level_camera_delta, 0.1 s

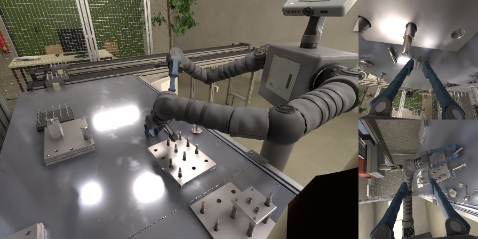R -26 269 782, -1 22 -98, -17 96 22, 63. L -121 465 666, -33 80 51, -84 0 -54, 26. Camera 484, 0 51 86, 100 0 0

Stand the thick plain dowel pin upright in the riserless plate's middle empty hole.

R500500500500500500500 L500502500500500500490
